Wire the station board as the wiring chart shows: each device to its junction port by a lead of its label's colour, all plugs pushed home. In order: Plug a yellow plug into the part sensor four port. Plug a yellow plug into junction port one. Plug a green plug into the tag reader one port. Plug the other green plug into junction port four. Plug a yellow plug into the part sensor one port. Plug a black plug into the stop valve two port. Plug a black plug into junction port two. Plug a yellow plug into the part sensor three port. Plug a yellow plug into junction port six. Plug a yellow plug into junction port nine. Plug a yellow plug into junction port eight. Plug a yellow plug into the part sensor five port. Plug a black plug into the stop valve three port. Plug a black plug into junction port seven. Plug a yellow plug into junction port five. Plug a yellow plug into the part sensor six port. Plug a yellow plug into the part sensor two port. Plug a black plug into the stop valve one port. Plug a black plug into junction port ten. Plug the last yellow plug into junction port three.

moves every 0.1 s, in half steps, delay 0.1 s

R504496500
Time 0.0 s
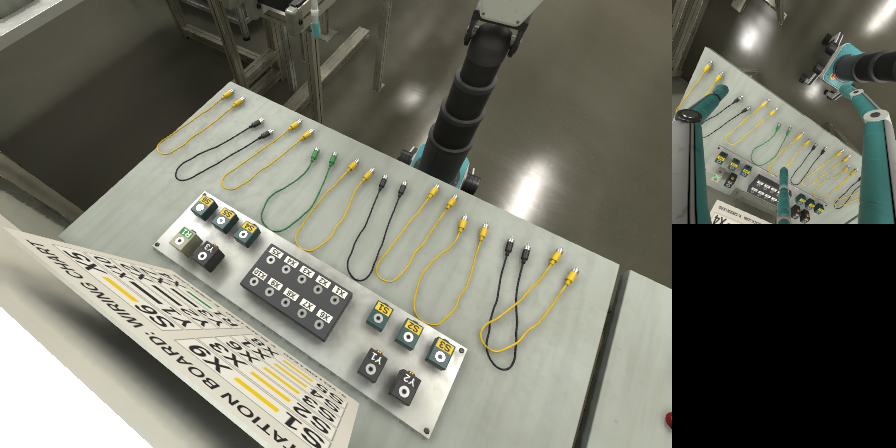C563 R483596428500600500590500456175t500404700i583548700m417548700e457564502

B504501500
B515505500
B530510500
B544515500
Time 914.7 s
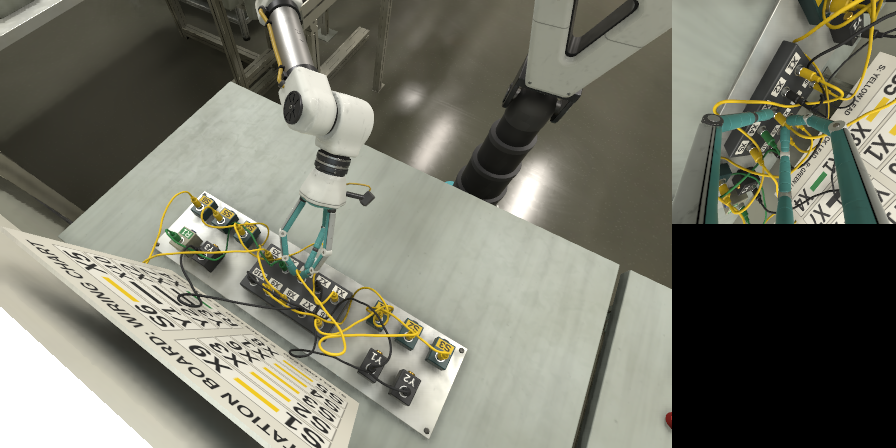C563 R477652304472572436465430437019t500475699i506507700m490508701e471574431

R504512502
Rm505495498
hold
Rm506494498
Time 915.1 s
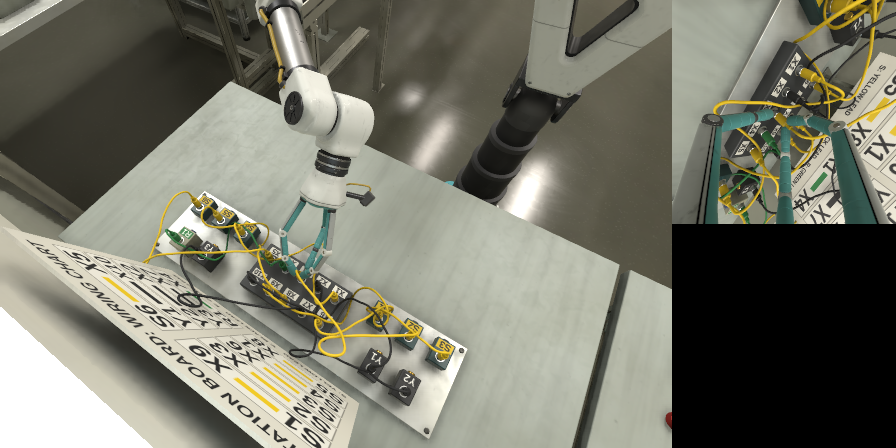C563 R477652304472572436465430437020t500475699i505509700m489509701e471574431

Ri493493497
Ri495495498
R506510503m505495498
hold
R508512505
R510512505
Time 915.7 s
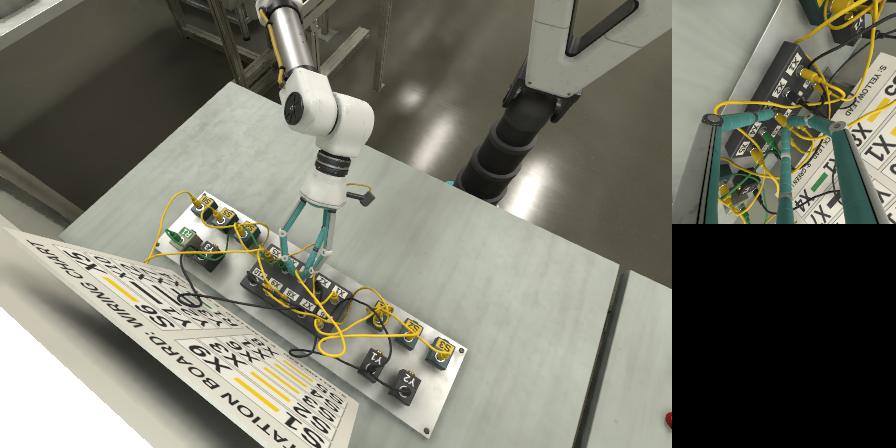C563 R477652304472572436465430437021t500475699i505509700m488510700e471574431

R510514505
hold
R506512503
hold
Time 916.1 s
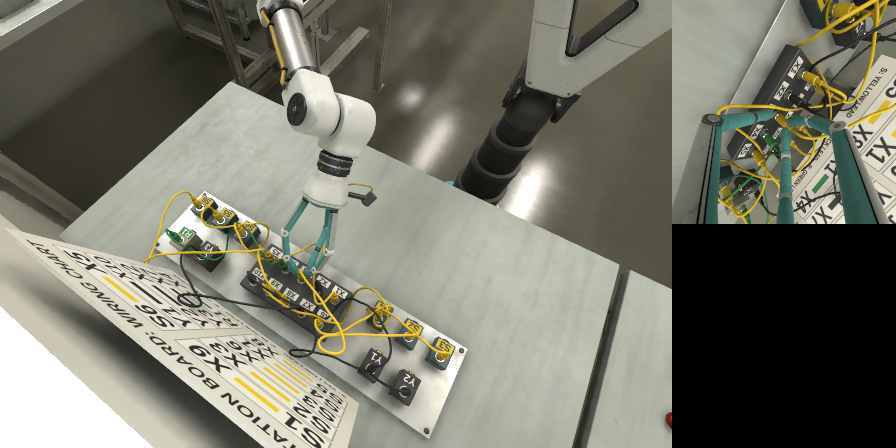C563 R478653304472572436465430437021t500475699i505509700m488511700e471575431

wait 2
R502506500
R500500498
R500496496
R501494494
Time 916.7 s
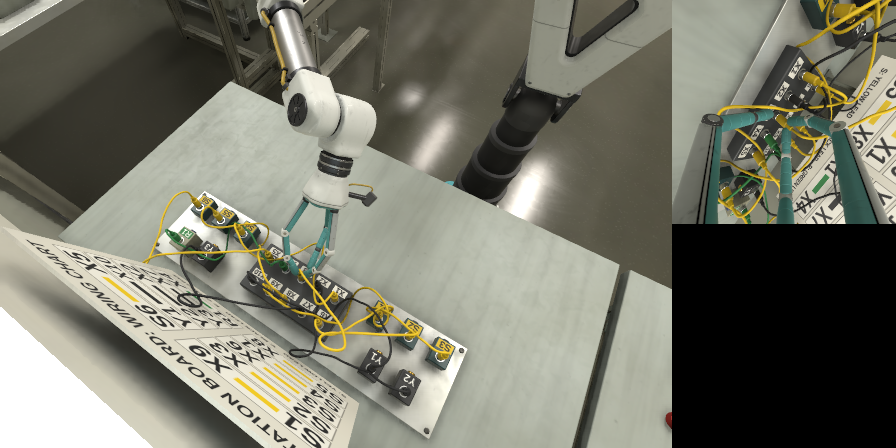C563 R478653304472572436465430437021t500475699i505509700m488511700e471575431

R501492494
R502490496
R502490498
R504490500i495499499m505499499
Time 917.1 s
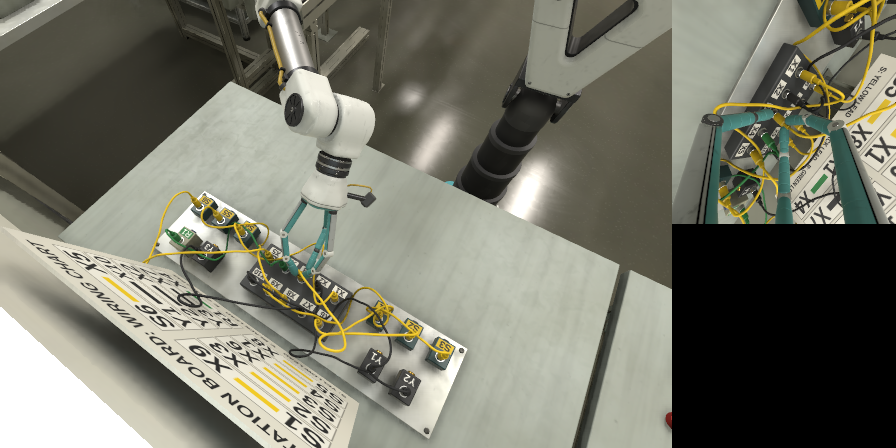C563 R478652303472572437465431437018t500475699i505505699m488507700e471574430

R504490500
R504492500i496500499m504499499
Ri496499499
hold
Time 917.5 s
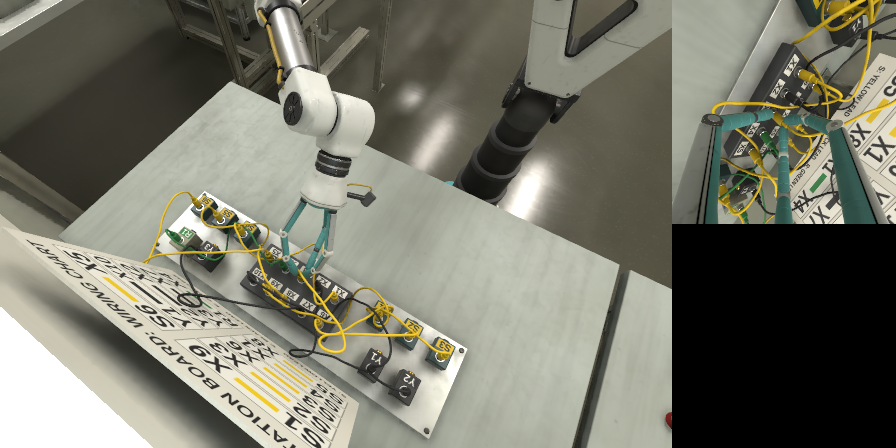C563 R478651303472572437465431436017t500475699i505503700m488506700e471574430

hold
Rt500503500i503502499m497502500
Rm495503500
Ri503503499
Ri504503500m499501500
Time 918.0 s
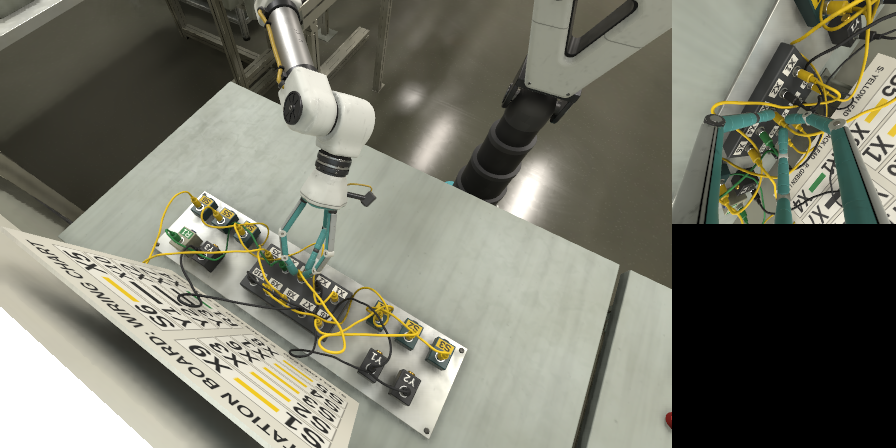C563 R478651303472572437465431437019t500478699i507505699m484508700e471574430

Ri505503500
Ri506503501
Ri505502501m501500499
Rm501501499
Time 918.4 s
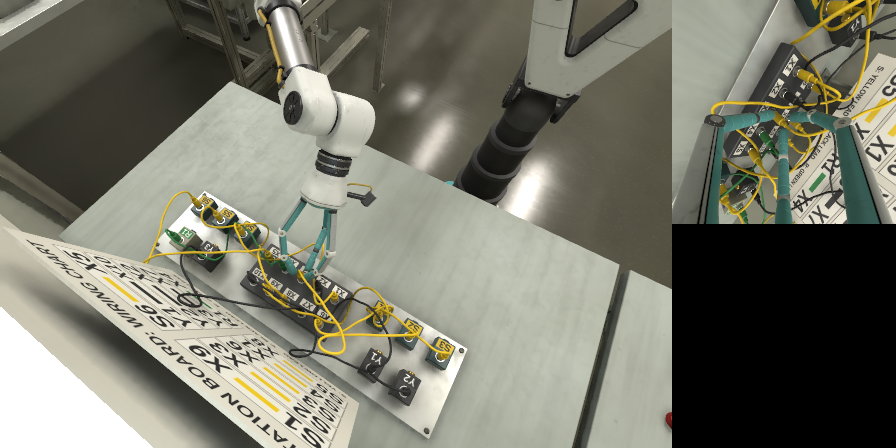C563 R478651303472572437465431437024t500478699i513508699m484508700e471574430

hold
hold
R505486507
R509472513
R514448524
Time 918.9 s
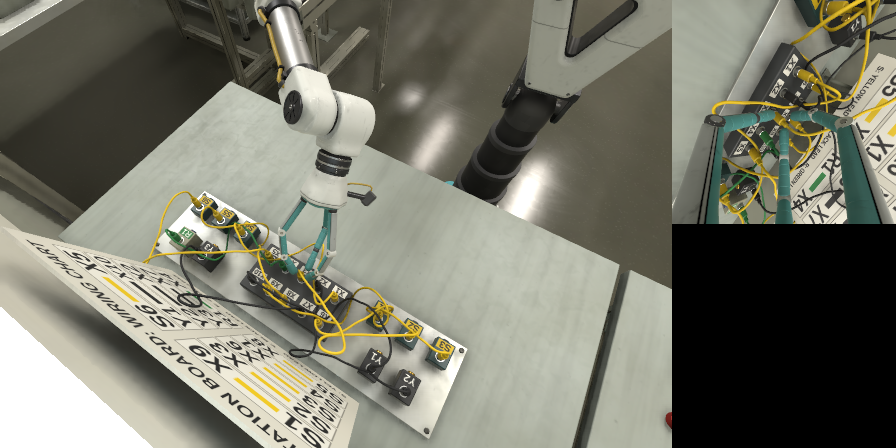C563 R478650303472572437465431437025t500478699i515509700m485509699e471574430

R517428534
R522414544
R525410549
R524418545
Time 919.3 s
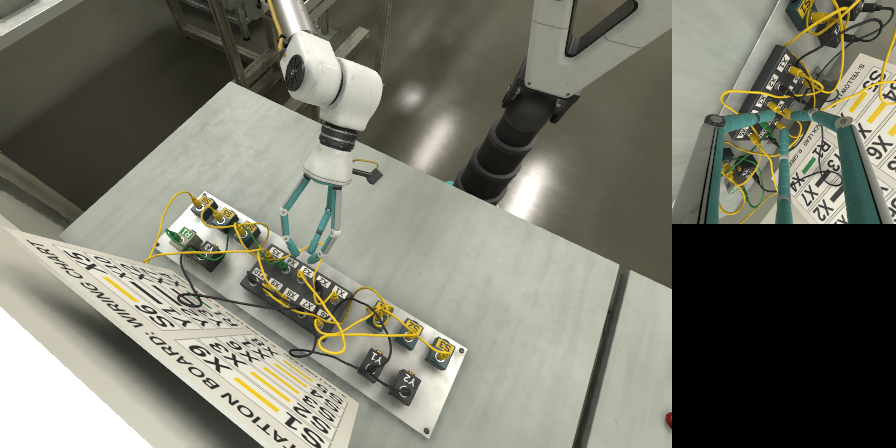C563 R480639309472572437465431437025t500478699i515509700m485509699e471571436

R520436538
R513456525
R511472515
hold
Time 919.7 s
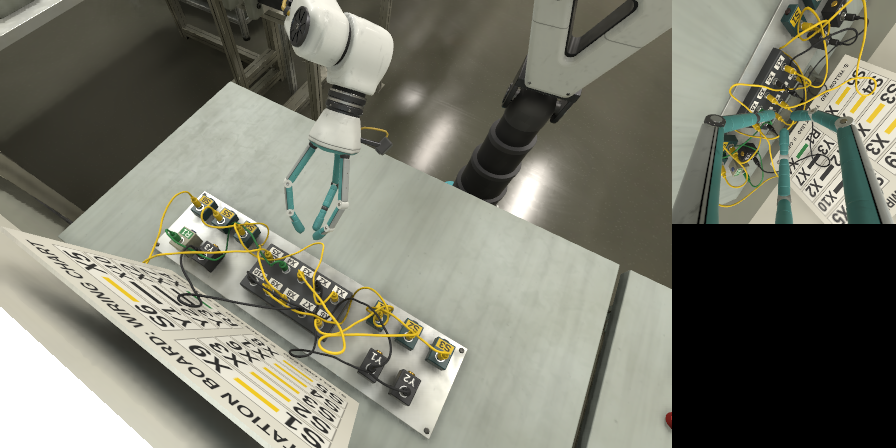C563 R483629315472572437465431437025t500478699i515509700m485509699e472569443

hold
hold
R505490511504498498500t500499500i504502500m495502500
R510482521508498497500t500494500i509505500m490505500
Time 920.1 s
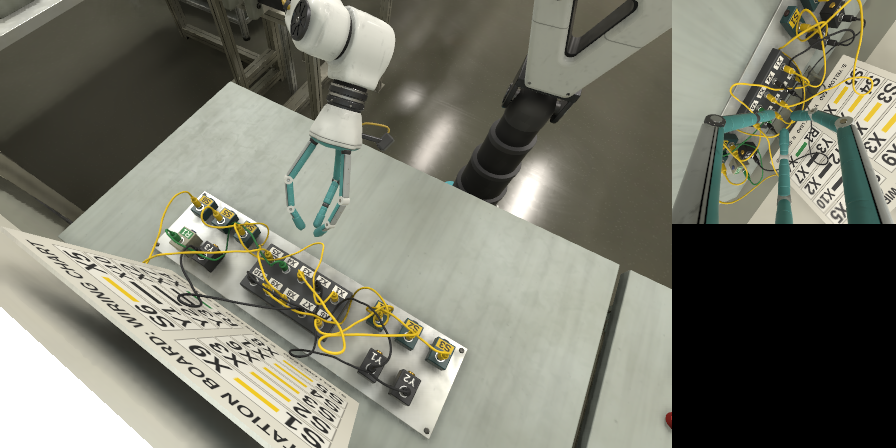C563 R484628316472572437465431437025t500478699i515509700m485509699e473568444

R514468542515498495500t500488500i513508500m487507500
R520460558521496494500t500485500i515509500m486509500
R521454570525496492500t500484500i515509500m485509500
R520456578529494491500t500484500i515508500m485509500
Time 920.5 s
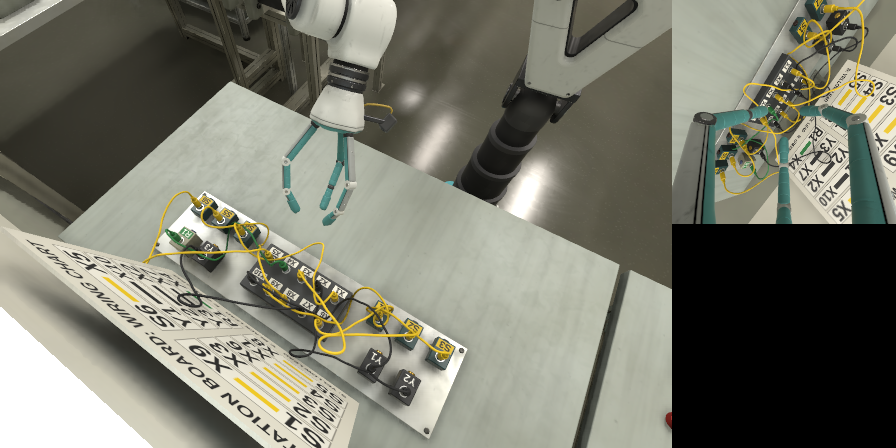C563 R486623323475578443464438430060t500463699i531518700m469518699e473567447

R518462580529496491500t500483500i515508500m485509500
R516468578529496491500t500483500i515509500m485508500
R513474570525496492500t500483500i515509500m485508500
R510480557521496492500t500484500i515509500m485508500
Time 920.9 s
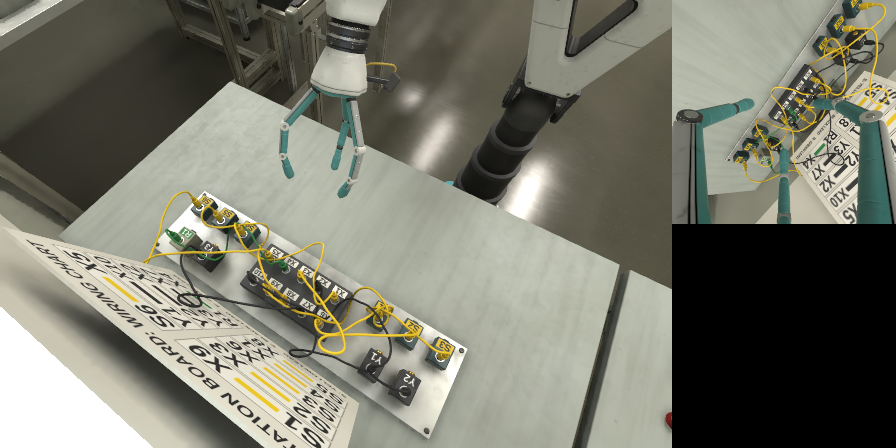C563 R489617339482589457464453419111t500438700i553531700m447531700e475566453

R507486545517498494500t500484500i515508500m485509500
R507490533512498497500t500484500i515508500m485509500
R506494521t500483500i515508500m485509500
R505496513504500500500t500483500i514509500m486508500
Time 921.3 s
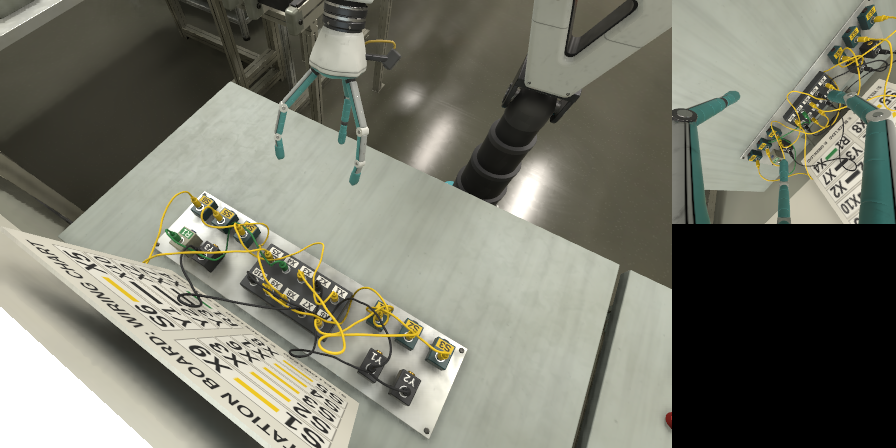C563 R489616345484592464464461416151t500418700i571541700m429541700e475566454

Ri510506500m490506500
Rt500495500
Ri501501500m499501500
hold
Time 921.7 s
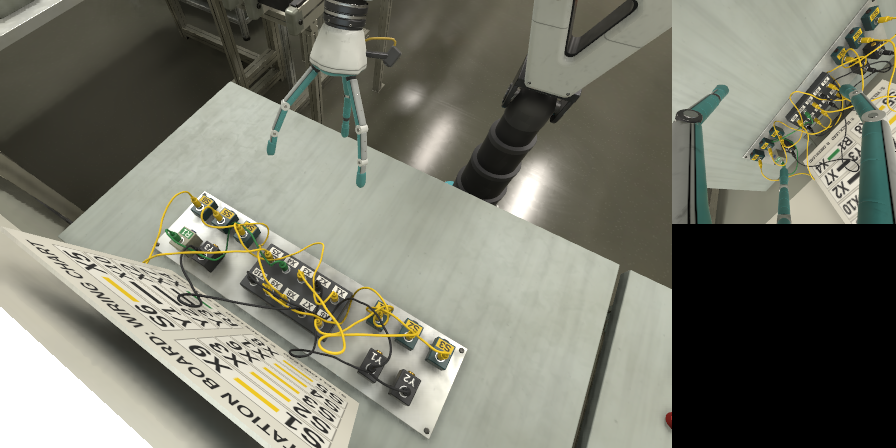C563 R490616347484592465463462415175t500404700i584548700m416548700e476566455

hold
hold
hold
hold
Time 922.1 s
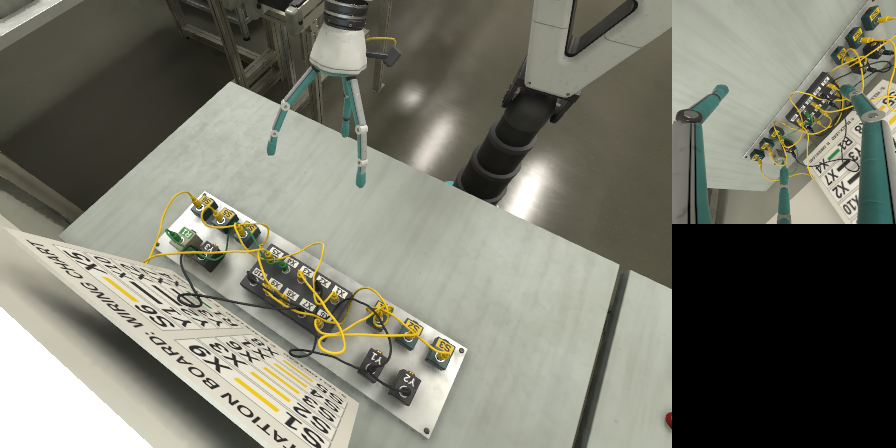C563 R490616347484592465463462415175t500404700i583549700m417548700e476566455

hold
hold
hold
hold
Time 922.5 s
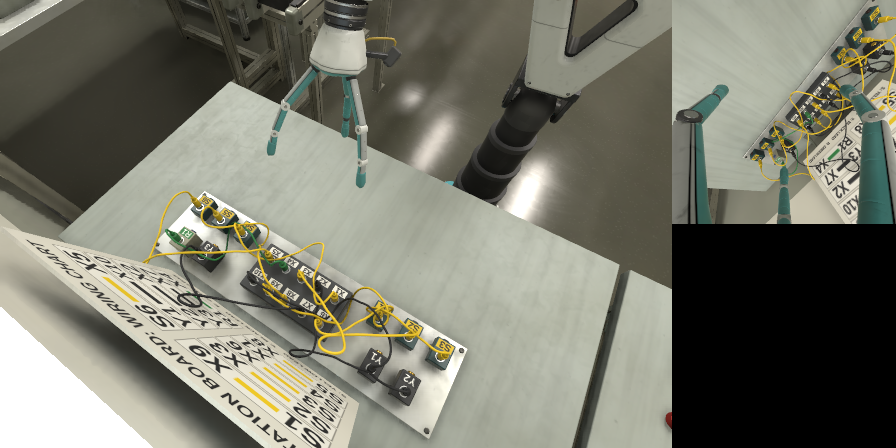C563 R490616347484592465463462415175t500404700i583549700m417548700e476566455

done
